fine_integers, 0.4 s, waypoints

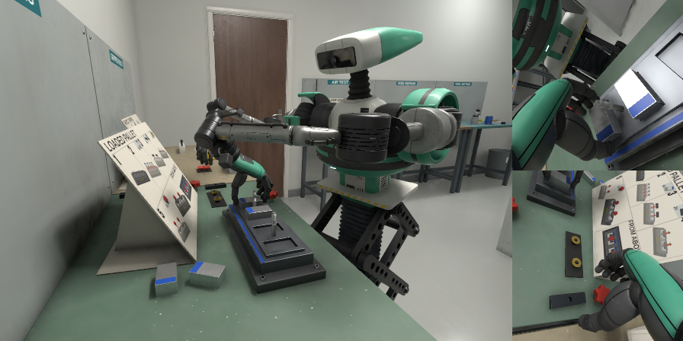R 372 -393 115, 0 0 -100, 74 67 0, 71, tips 15 4 125, 21 91 126, 4 90 125, -12 91 122, -27 89 109. L 436 -64 70, -9 -24 -97, 94 -34 0, 64, tips 15 -8 125, 21 -87 125, 3 -87 125, -12 -81 122, -28 -83 109. Base. Camera 825 486 335, -58 -77 -26, -80 60 0
37179,-39265,11503,-12761,-28692,-44,7145,1499,404,12474,2101,9054,12553,404,9044,12533,-1242,9122,12166,-2706,8859,10931,43554,-6408,7000,24392,17130,-3127,6390,1477,-823,12472,2088,-8706,12528,345,-8719,12531,-1237,-8067,12167,-2773,-8330,10885,0,0,0

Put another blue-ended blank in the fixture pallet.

37179,-39266,11503,-12760,-28692,-43,7176,1522,443,12469,2098,9057,12551,404,8979,12532,-1245,9124,12166,-2792,9201,10777,44747,-5697,11247,22956,18805,-2956,5375,1477,-1249,12472,2085,-8281,12530,423,-8002,12535,-1237,-7956,12170,-2771,-8188,10884,10,2,1
